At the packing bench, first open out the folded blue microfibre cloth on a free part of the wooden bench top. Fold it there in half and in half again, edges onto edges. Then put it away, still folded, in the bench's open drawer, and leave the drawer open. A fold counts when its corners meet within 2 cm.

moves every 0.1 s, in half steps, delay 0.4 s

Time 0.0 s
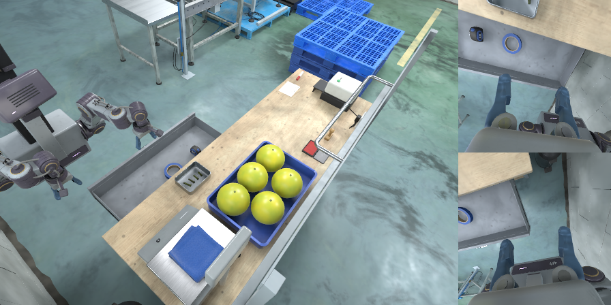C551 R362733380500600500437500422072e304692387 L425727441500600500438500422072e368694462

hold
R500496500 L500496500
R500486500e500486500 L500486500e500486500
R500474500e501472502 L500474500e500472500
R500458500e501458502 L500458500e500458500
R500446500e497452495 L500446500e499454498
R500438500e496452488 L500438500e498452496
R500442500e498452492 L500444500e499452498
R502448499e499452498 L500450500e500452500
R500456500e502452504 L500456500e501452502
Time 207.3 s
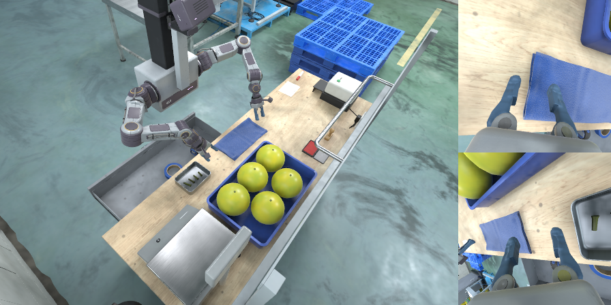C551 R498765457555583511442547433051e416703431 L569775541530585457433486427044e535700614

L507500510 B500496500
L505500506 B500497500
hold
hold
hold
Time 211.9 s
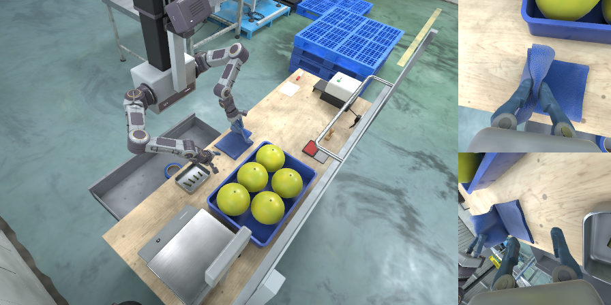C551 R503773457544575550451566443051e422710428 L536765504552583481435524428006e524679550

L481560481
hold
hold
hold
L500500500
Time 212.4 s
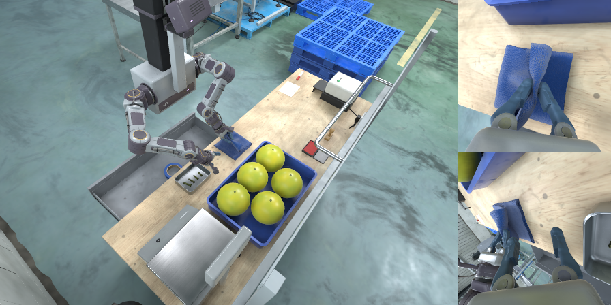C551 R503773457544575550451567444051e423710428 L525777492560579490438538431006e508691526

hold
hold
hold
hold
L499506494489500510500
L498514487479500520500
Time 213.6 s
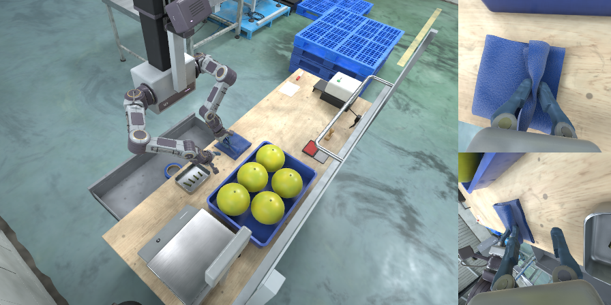C551 R503773457544574550451567444051e422710428 L522784489553583481435525428006e511694527

L489502488
L485500480
L479500473
L473500465
L471500461
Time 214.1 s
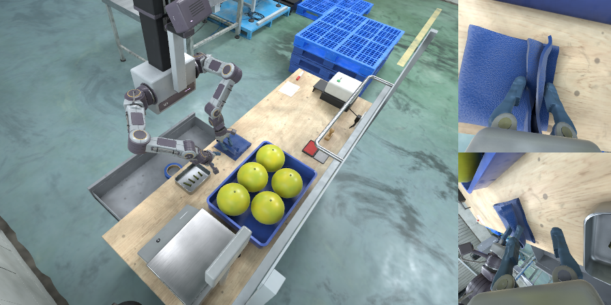C551 R503773457544574550451567444051e422710428 L521785487543585470433508426030e518693533

L470500459
L475500465
L480492474
L483454489
L485416501
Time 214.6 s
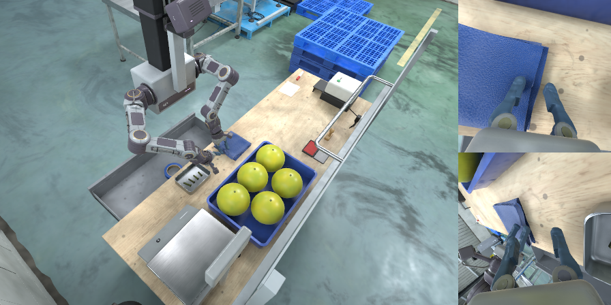C551 R503773457544575550451567444051e423710428 L516785480542586470433507426030e514695529

L492406515499500503500
L502418530500500504500e524442546
L516432553498500510500e546450568
L532440576499500516500e567454596
L551450600498500521500e585462634
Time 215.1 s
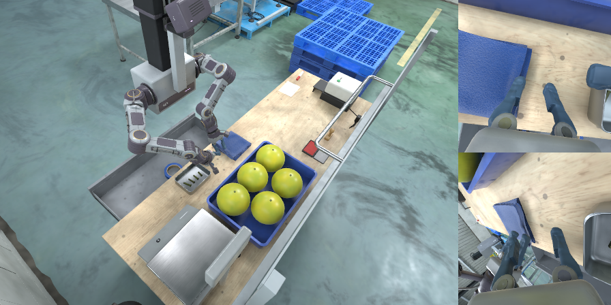C551 R503773457544574550451567444051e422710428 L511776476542585469432507427030e510691527

L565458622497500529500e591480673
L579470644495500534500e587506718
L579480650496500536500e567534735
L556492609496502527500e532534672
L526500554e510522585
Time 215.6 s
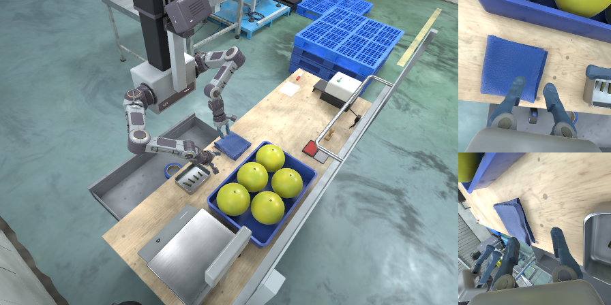C551 R503773457544574550451567444051e422710428 L517761491532589468432498427030e521679545

L505502513e501506524
hold
hold
R533502526487504502500 L518494518505518497500
R568504548473508505497 L534490532508538494500
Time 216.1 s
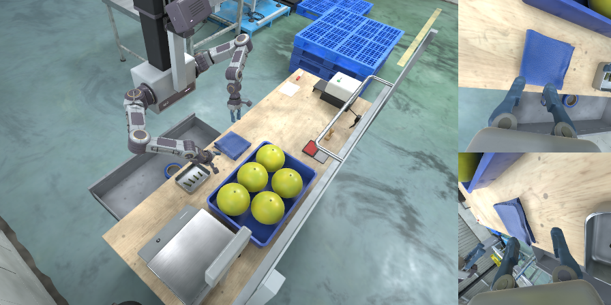C551 R503773457544574550451567444051e422710428 L530758515514592464433482428030e534683585

R587504565464510505500 L548486545512552492500
R585504564462512506500 L550488549512558494500
R573504555467512506500 L546488546512558494500
R566506549471510504500e587490563 L546488546512558494500
R559508544474508502500e575498563 L547486548513558491500
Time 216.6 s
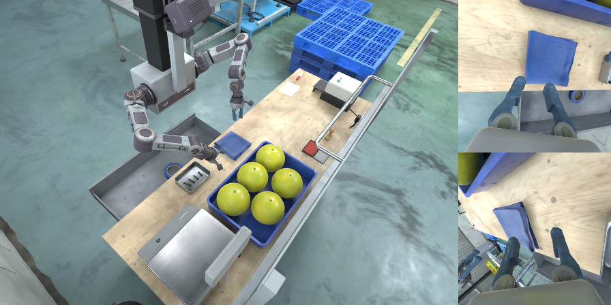C551 R510774462544580542449560439049e428709430 L534757519511593466423486437030e533684589

R551508537479506502500 L549486547513558491500
R540508529483506502500 L549486547513556491500
R532512519489504501500 L545488544512552492500
R522524511 L531492529509536495500
R515536508
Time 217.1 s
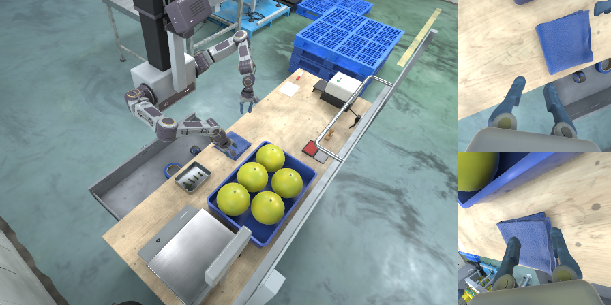C551 R526775474543589519442543431048e450706443 L545754530502596473403495478030e532685598

R511542503 L504500503
R507542501
R505530497
R502512495
R489480492
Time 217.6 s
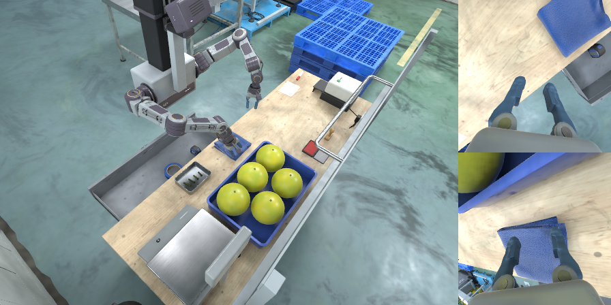C551 R532780478542590512440538430048e458708452 L552752537498598479400499507030e530683599

R475456490
R460456491
R448470495
R436486502
R433492505
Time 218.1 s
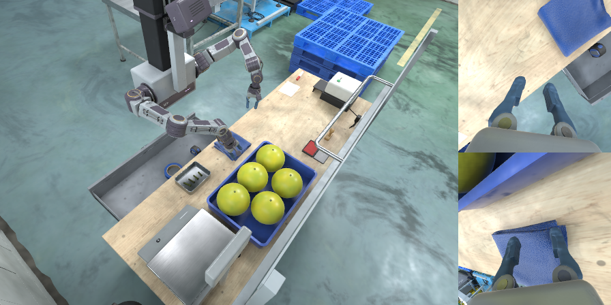C551 R533784477542590512440538429048e459710453 L552752537498598479400500506030e530682598

R451496505
R475498504
hold
hold
hold
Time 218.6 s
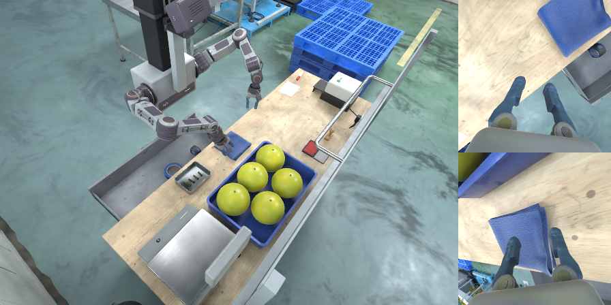C551 R519777476543590512440538429048e450705444 L552752537498598479400499506030e530682598

R505512506484502508500
R508524512469502514504e556500557
R513534516464502514500e562504567
R509540513472502512500 Le504508503
R506546508483502506500
R505546509493502504491
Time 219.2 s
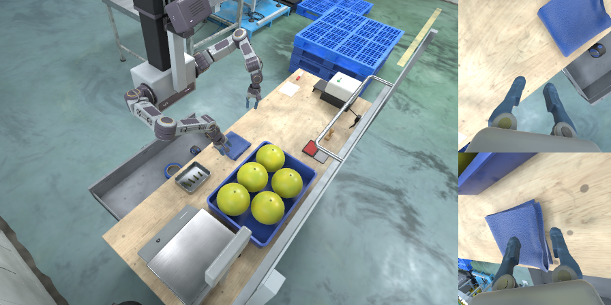C551 R518778477541591510439535429048e450704444 L552752536498598479400500506030e530682598

R505534509
R506518508499500498483
R506506508503500496500
R505504506504500495490
R506502508506500495490
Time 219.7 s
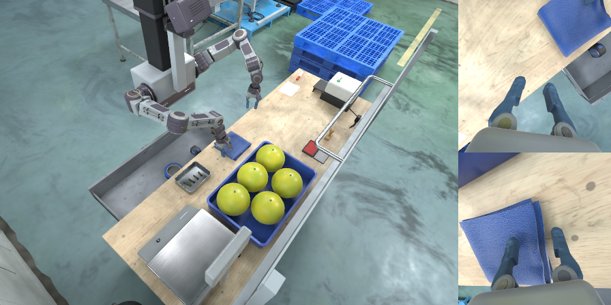C551 R520787480534594492436517425051e460707455 L552752537498598479400500506030e531683599

R507502510510500493490
R506502508512500489490
R506502508518500486490
R506502508519500484491
R505502506519500484494
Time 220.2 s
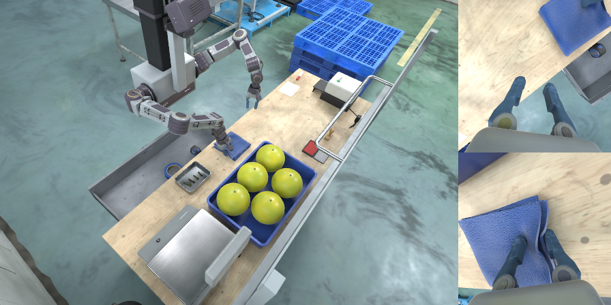C551 R521789482536593495437520425025e461709456 L552752537498598479400500506030e531683599

R503502505512500489494
R502502504508500494495
R501502502504498498495
hold
hold
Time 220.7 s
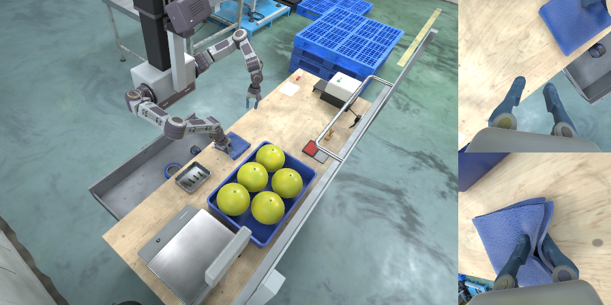C551 R523789483546589505439535429010e456712450 L552752537498598479400500506030e531683599

hold
R502488504
R503474505
R505458506
R506446508
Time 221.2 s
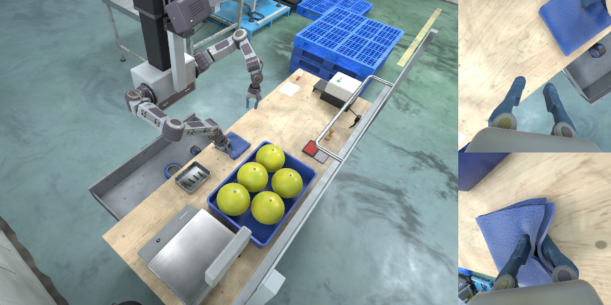C551 R523789484548588508441539429008e455712449 L552752537498598479400500506030e531683599

R512432514
R517418520e507460514
R522404525
R524394528
R521390527498500505500
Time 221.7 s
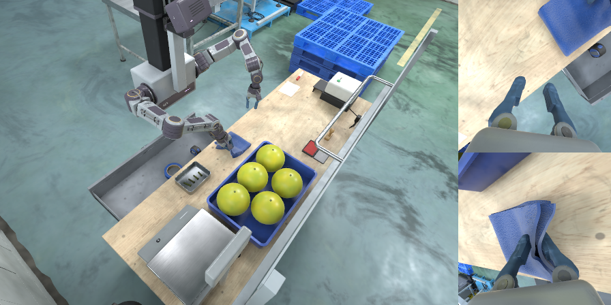C551 R524783485548588508441539430008e455708449 L552752537498598479400500506030e531683599

R518390527495498512500
R514390522491498518500
R510394520490498523500
R506426515491498518500
R502464508
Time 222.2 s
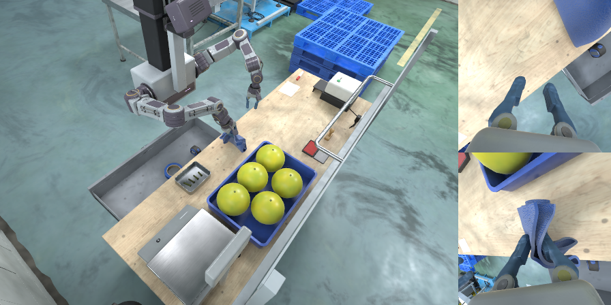C551 R528761490547588508440538429008e457696454 L552752537498598479400500506030e531683599

hold
hold
hold
hold
hold
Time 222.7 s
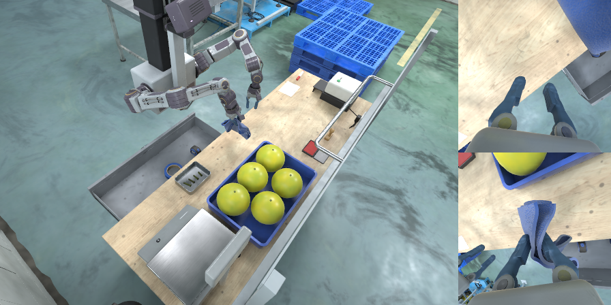C551 R530742494535594503438526426008e460683468 L552752537498598480400500506030e531683599

R500500500501500502500
hold
hold
hold
hold
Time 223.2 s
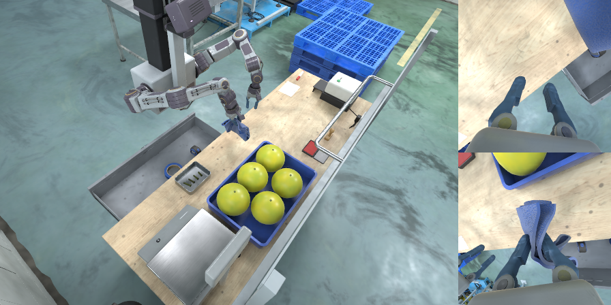C551 R530742494535594503438526426008e460683469 L552752537498598479400500506030e531683599

hold
hold
hold
hold
hold
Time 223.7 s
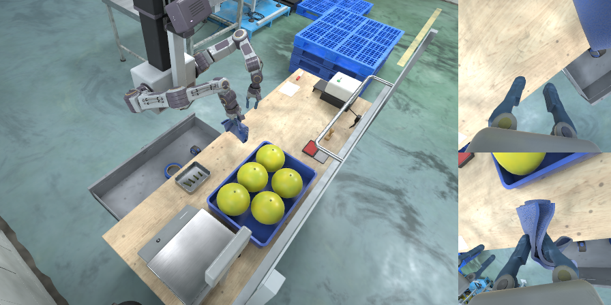C551 R530742494534594504438526426008e460683469 L552752537498598479400500506030e531683599

hold
hold
hold
hold
hold
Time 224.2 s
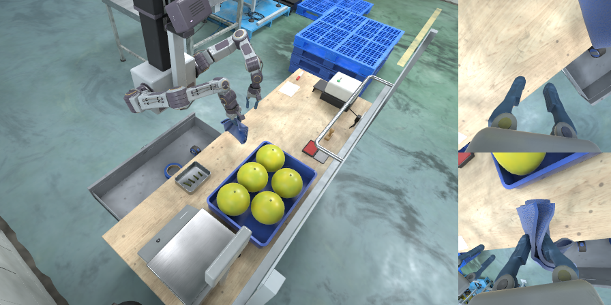C551 R530742494534594504438526426008e460683469 L552752537498598479400500506030e531683599

hold
hold
hold
hold
hold
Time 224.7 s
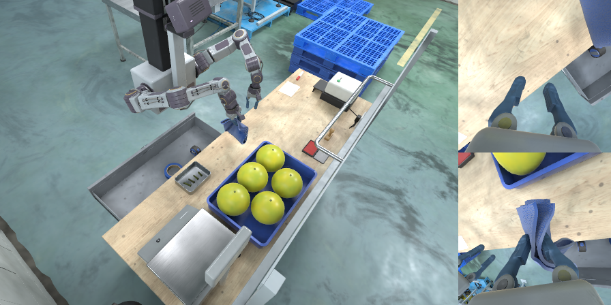C551 R530742494534594504438526426008e460683469 L552752537498598479400500506030e531683599

hold
hold
hold
hold
hold
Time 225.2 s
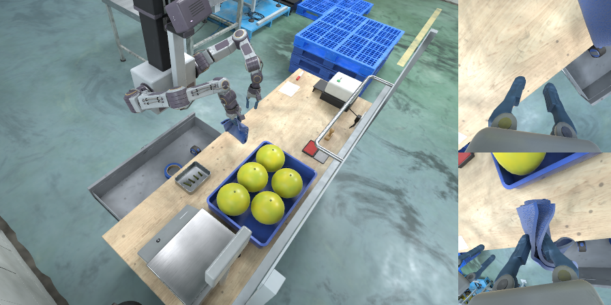C551 R530742494534594504438526426008e460683469 L552752537498598479400500506030e531683599

hold
hold
hold
hold
hold
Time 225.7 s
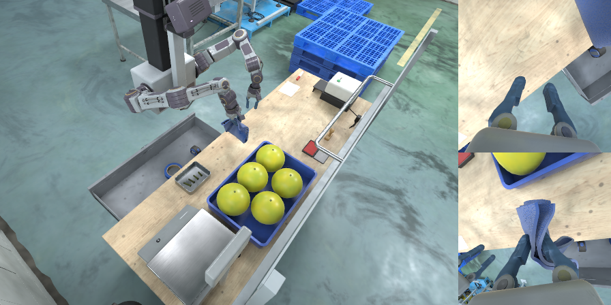C551 R530742494534594504438526426008e460683469 L552752537498598479400500506030e531683599

hold
hold
hold
hold
hold
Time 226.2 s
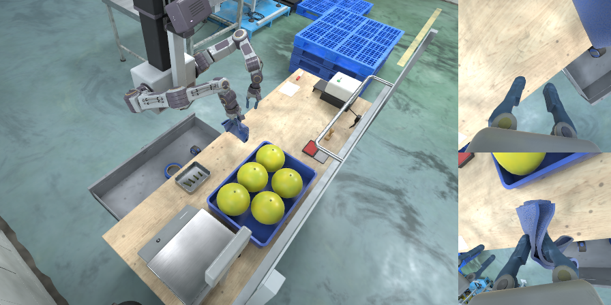C551 R530742494534594504438526426008e460683469 L552752537498598479400500506030e531683599

hold
hold
hold
hold
hold
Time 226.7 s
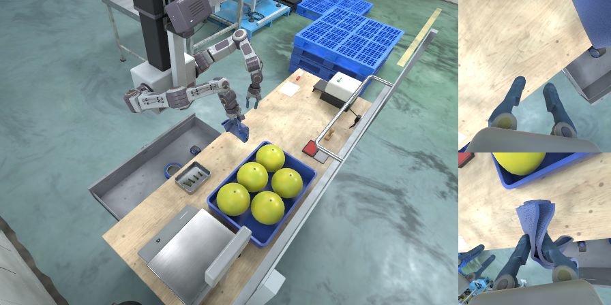C551 R530742494534594504438526426008e460683469 L552752537498598479400500506030e531683599

B498498500
B493494500
B486487500
B479479500
B472473500
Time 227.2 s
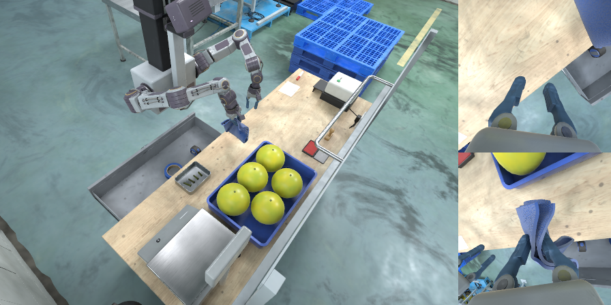C551 R530742494534594504438526426008e460683469 L552752537498598479400500506030e531683599

R497500499 B466467500
B461463500
B457459500
B455456500
B453454500
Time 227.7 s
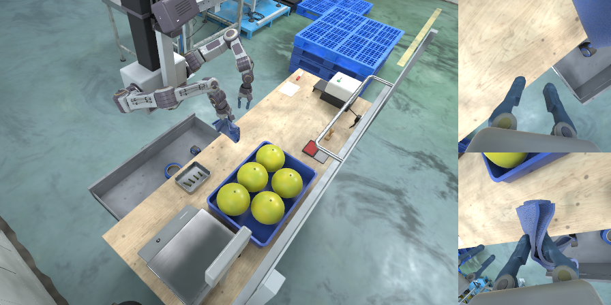C551 R515742492534594504437526426008e448683468 L537752535498598479400500506030e518683597

B452454500
B453455500
B455456500
B457458499
B461462499
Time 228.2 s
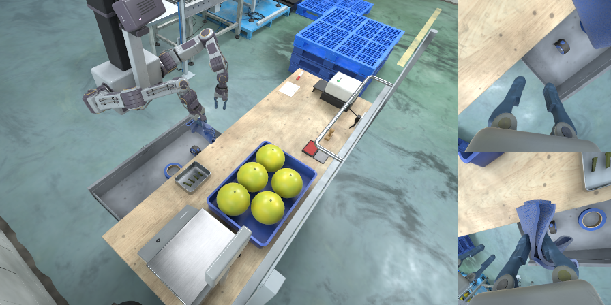C551 R481742489534594504437526426008e415683465 L503752532498598479400500506030e485683594

B466467500
B472473500
B478479500
B484485500
B492492500
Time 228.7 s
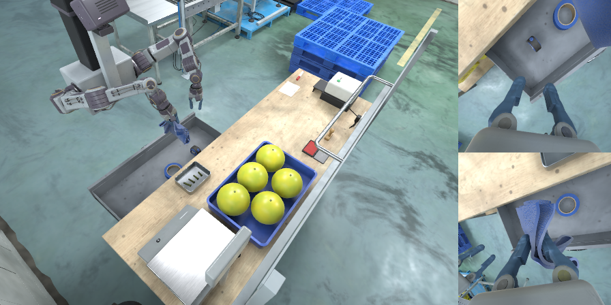C551 R448742486534594504437526426008e381683461 L470752529498598479400499507030e452683591

hold
hold
hold
hold
hold
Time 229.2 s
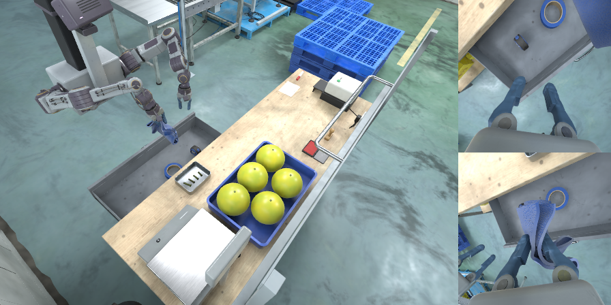C551 R435742485534594504437526426008e366683460 L457752527498598479400500507030e436683589

hold
hold
hold
hold
hold
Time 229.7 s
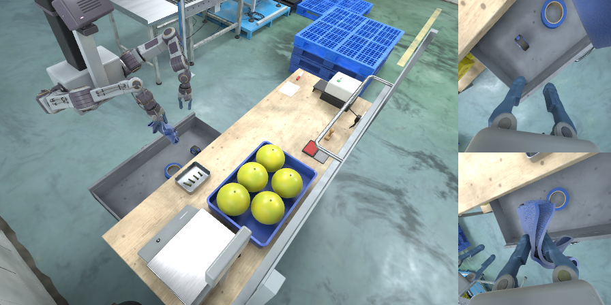C551 R436742485534594504437526426008e366683460 L458752527498598479400500507030e437683589

hold
hold
hold
hold
hold
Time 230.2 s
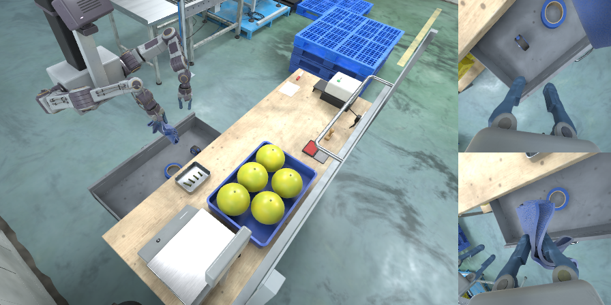C551 R436742485534594504437526426008e366683460 L458752527498598479400500507030e437683589

hold
hold
hold
hold
hold
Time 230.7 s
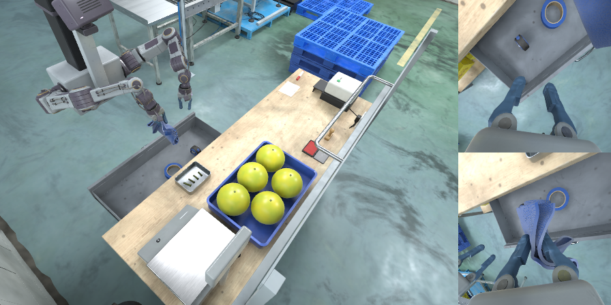C551 R436742485534594504437526426008e366683460 L458752527498598479400500507030e437683589

hold
hold
hold
hold
hold
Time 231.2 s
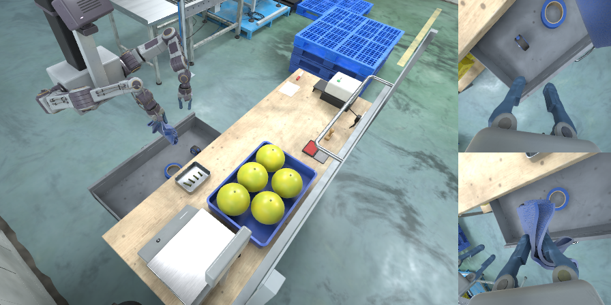C551 R436742485534594504437526426008e366683460 L458752527498598479400500507030e437683589

hold
hold
R466514448497502504500 L496514488496504502500
R432528395494504505500 L492526480495508503500
R408540361493504508500 L487536471491510505500
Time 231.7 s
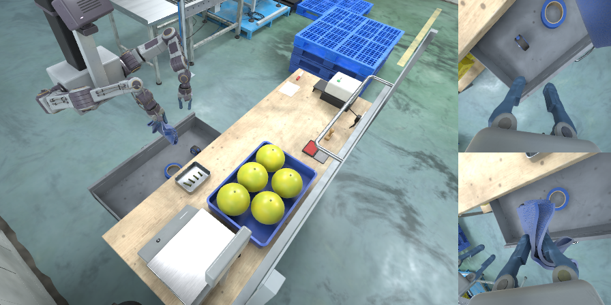C551 R436742485534594504437526426008e366683460 L458752527498598479400500507030e437683589

R405546360492504511500 L487536471491510505503
R410548369491504514500e428520413 L488536472491510505500
R415550375490504512500 L490536472491510505505
R419550382490502512500 L489536470491510505500
R423554391490502512500 L488536472491510505500
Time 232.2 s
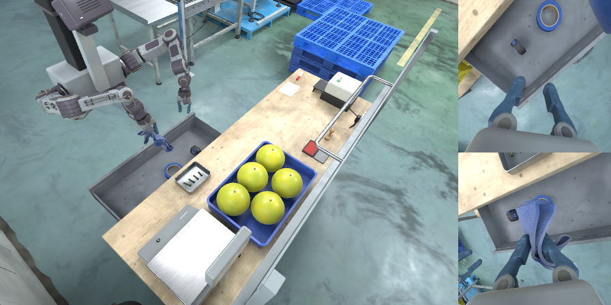C551 R425746467532595500435522427008e358684447 L456757524495597476401498511030e438685588

R427556398492502511500 L488536472491510505500
R428558400492502511500 L488536472491512505503
R429560402490500512500 L487536471491512505500
R431562405489500510500e456536471 L488534472490510507500
R435566414489498510500 L488534472490510507500
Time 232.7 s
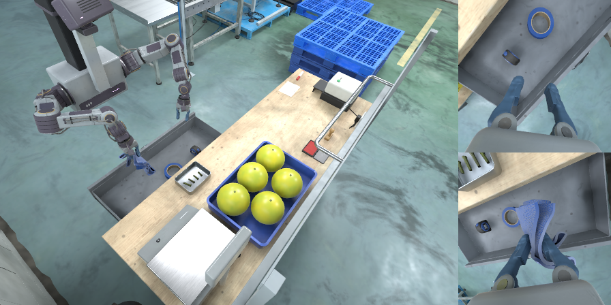C551 R406758440524597493433511427008e342688430 L454765517489595471402495520035e441689584

R443566424489498510500 L490536472491510505504
R456566442488498511500 L490536472491510505500
R471566461488500511500 L490536472491510505500
R492564488488500511500 L488534472491510505500
R510562511488500511500 L488534472491510505503
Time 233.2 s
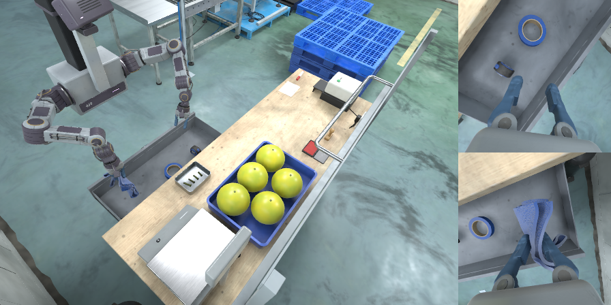C551 R390772418516598486433501426007e331695422 L451773510482592465404492529039e443693580

R525560530488500511500 L488534472491510505500
R535560541488500511500 L490536472489512506500
R536558544486500512500 L490536472489510506500
R536554544486500512500 L488536472491510505503
R535552545486500512500 L488536472490510503500
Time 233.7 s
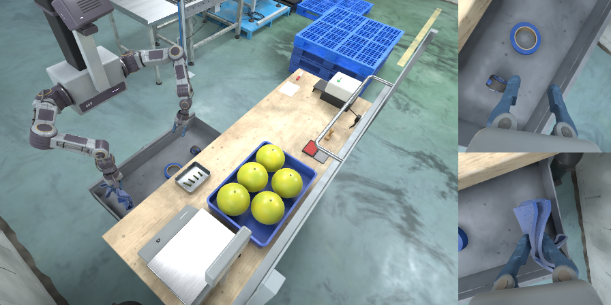C551 R387787413508597478433489426007e334702422 L448782504475589461408490537045e445699574

R535552545486500512500 L488536472490510503500
R535552547486498512500 L488536472491510505500
R535554547486500512500 L489534474491510505500
R538558548488500511500 L494522483
R538564548488500511500 L496510493496502502503
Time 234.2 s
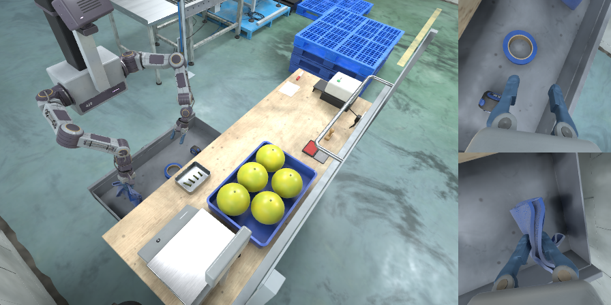C551 R395800423499595468435475428007e352710431 L446790497468585457412490546048e446705567

R538564548488500508500
R536560549 L500500500500500500500
R535548545501498497500
R531538538509498491500
R520522521
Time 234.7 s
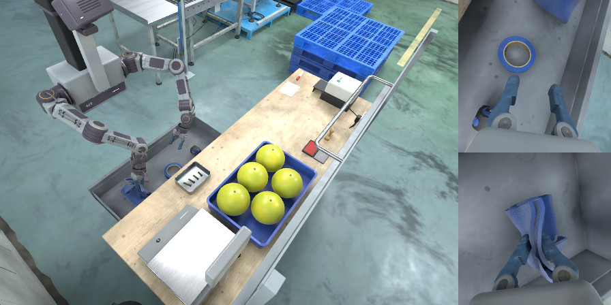C551 R403814433490591459438462431007e367724450 L444796493464582455414490551048e446711562

R509510509
R504504503501500497500
hold
hold
hold
